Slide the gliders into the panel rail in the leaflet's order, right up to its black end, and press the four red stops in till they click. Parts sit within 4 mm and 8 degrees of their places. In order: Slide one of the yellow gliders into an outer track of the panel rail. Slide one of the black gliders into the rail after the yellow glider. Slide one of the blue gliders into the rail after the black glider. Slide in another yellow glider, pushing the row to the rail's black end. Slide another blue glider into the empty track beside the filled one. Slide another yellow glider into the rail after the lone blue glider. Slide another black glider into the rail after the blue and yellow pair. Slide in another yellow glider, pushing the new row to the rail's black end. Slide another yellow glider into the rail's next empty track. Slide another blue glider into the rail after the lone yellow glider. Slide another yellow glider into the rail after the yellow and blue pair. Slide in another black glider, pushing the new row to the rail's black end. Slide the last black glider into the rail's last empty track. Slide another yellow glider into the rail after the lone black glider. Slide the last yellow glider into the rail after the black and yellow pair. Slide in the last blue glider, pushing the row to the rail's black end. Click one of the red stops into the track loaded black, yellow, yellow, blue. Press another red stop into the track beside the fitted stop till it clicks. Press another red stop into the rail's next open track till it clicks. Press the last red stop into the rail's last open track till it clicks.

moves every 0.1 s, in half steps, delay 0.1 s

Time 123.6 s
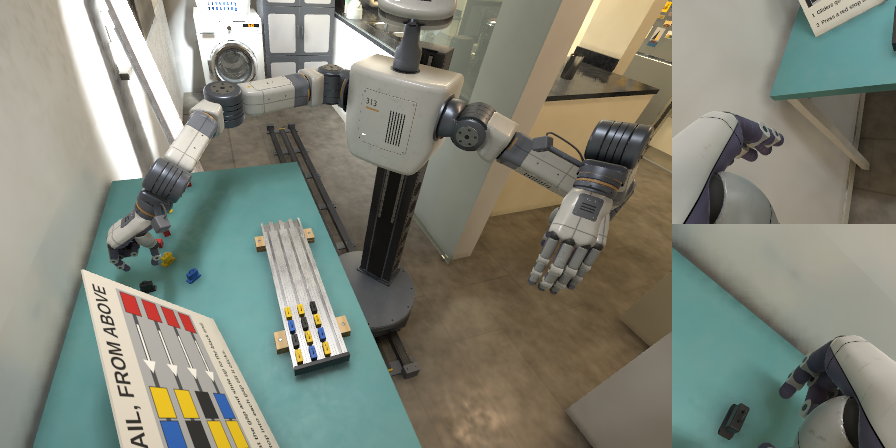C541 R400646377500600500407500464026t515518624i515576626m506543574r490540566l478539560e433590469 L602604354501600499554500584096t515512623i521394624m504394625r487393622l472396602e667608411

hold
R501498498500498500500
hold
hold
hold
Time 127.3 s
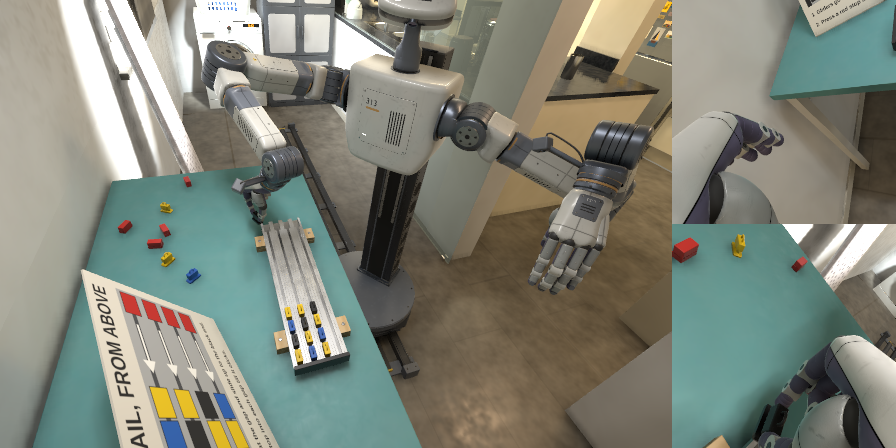C541 R460644426499600499434500575012t515527624i515563625m507545563r490543556l478542551e436567470 L602605354501600499554500584096t515512623i521394624m504394625r487393622l472396602e667608411

R588508586504556498500e496504502
R576520571502546497500e498512499
R556532549501534498500
R536538529501522498500
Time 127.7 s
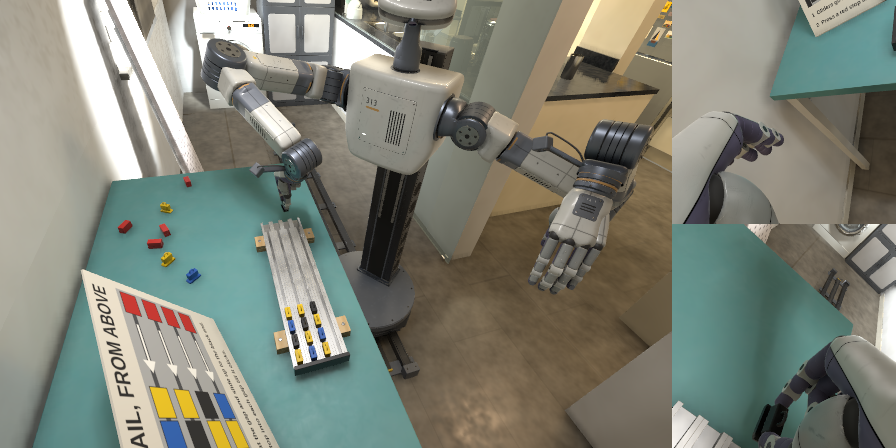C541 R476646441499600500464500593012t515527624i515563625m507545563r490543556l478542551e436566470 L602605354501600499554500584096t515512623i521394624m504394625r487393622l472396602e667608411

R518538513
R507530504
R502516501
R501506498
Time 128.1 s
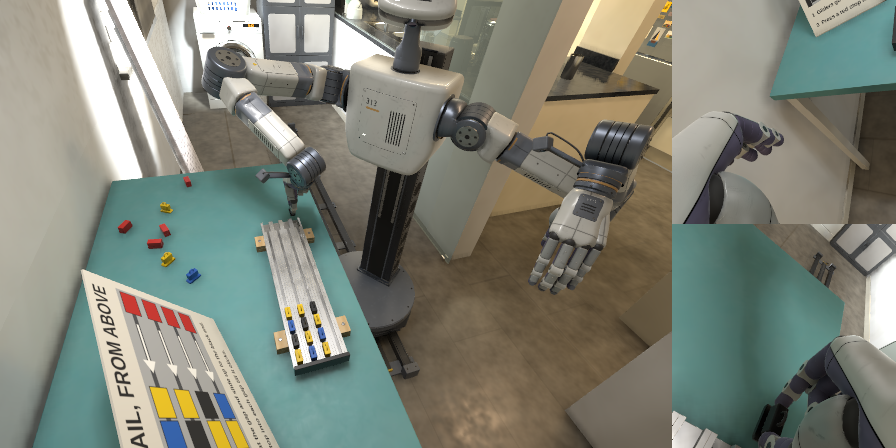C541 R479653444499600500470499595012t515527624i515563625m507545563r490543556l478542551e436571468 L602604354501600499554500584096t515512623i521394624m504394625r487393622l472396602e667608411

hold
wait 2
R505500489501498498500
R509502475501496498500
R511504467
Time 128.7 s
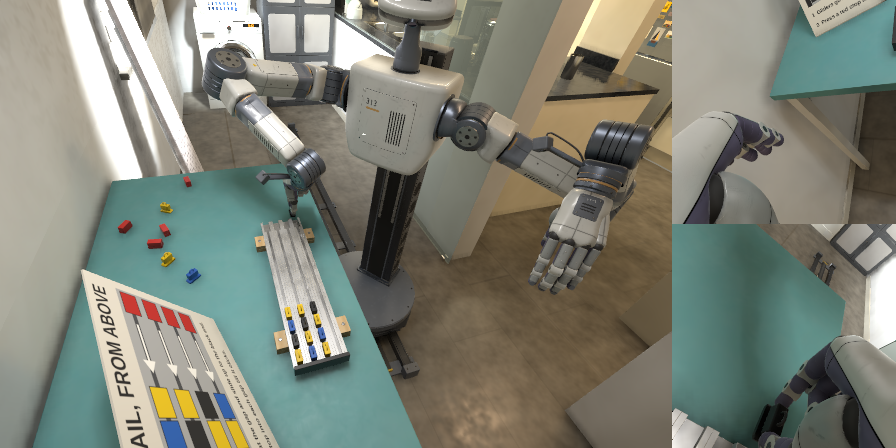C541 R479653443500600500470499595012t515527624i515563625m507545563r490543556l478542551e436571468 L602604354501600499554500584096t515512623i521394624m504394625r487393622l472396602e667608411

R511508467
R511510467
R512512462
R515508457497500501500
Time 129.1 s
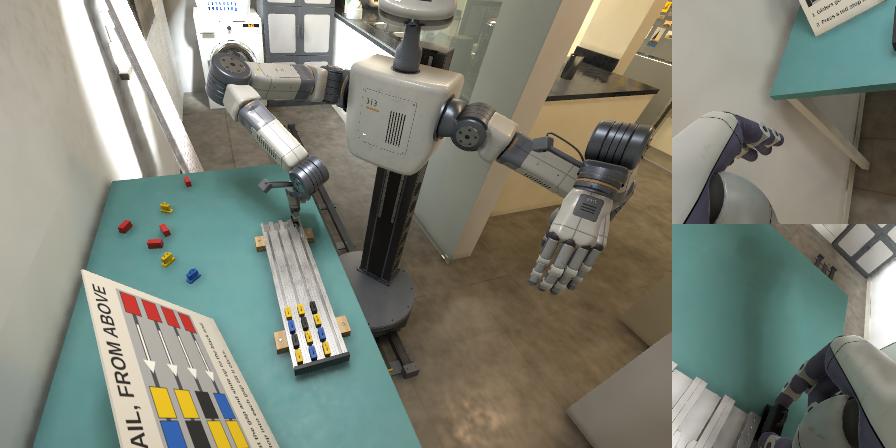C541 R482654437500600501468499595012t515527624i515563625m507545563r490543556l478542551e440573463 L602605354501600499554500584096t515512623i521394624m504394625r487393622l472396602e667608411

R517506454
R515504453
R511502455t501511497i502489497
R507500469t500504499i501496499
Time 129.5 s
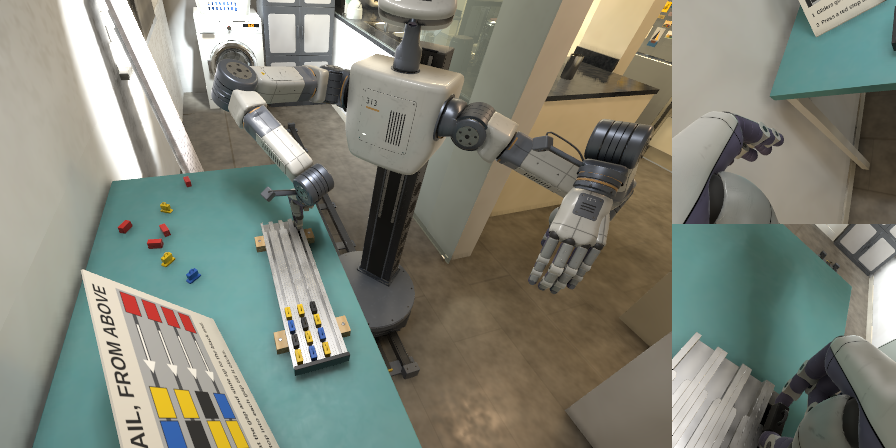C541 R484655429500600500468500595011t516528624i515563625m507545563r490543556l478542551e445574457 L602604354501600499554500584096t515512623i521394624m504394625r487393622l472396602e667608411

R505500484500500500500t500499500i500501500
R503500495t500497500i500503500
Rt500495500i500504500
Rt500490500i500511500m500499505r500498503l501498502
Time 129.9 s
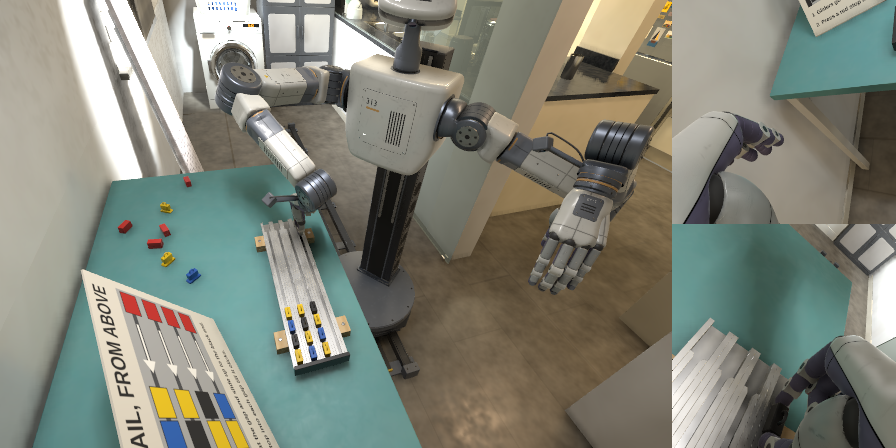C541 R486654424500600500468500595014t515526624i515566625m507545563r490543556l478542551e447575455 L602604354501600499554500584096t515512623i521394624m504394625r487393622l472396602e667608411

Rt500493500i500509500m500499506r500499503l501497503
Rt500497500i500505500m500500506r500498506l500498505
Rm499500506r500499504
R498494499t500507500i500495500m499499506r500499506l500500505
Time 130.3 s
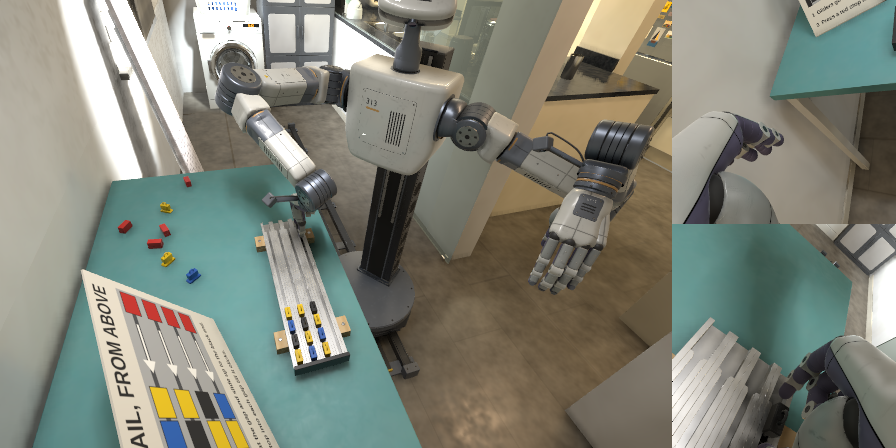C541 R486654424500600500468500595027t515518624i515575625m507544569r490541560l479539555e447575455 L602604354501600499554500584096t515512623i521394624m504394625r487393622l472396602e667608411

R500486500t500506500
R492474497500498500500t500505500i500495500
R480466495500494500500t500501500i500498500
R455464486500486500500t500505499i500494499m500500499l501500499
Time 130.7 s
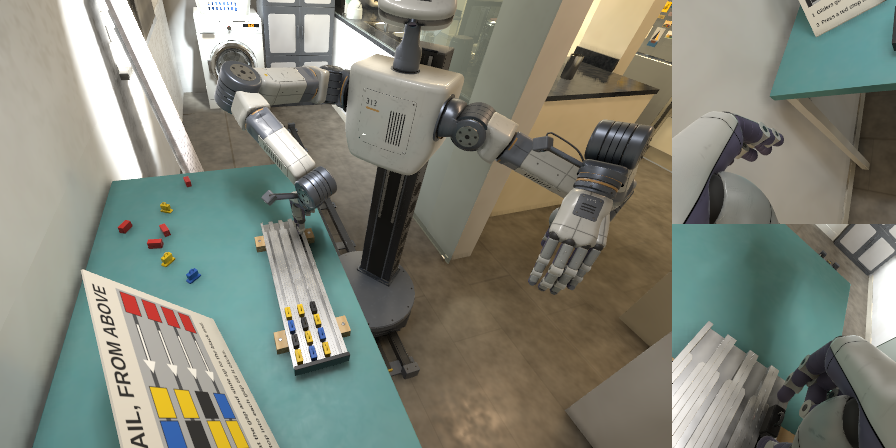C541 R485652424500600500468500595018t515524624i515571626m506543574r490540566l478539559e447574455 L602604354501600499554500584096t515512623i521394624m504394625r487393622l472396602e667608411

R424470478500476500500t500502500i500497500m500501500l501500500e492458521
R396480470500468500500t500504499i500495499m500501499e491458522
R375486462500462500500t500498500i500501500m500500501e486466527
R368496458502460501500t500504499i500495499m501500500
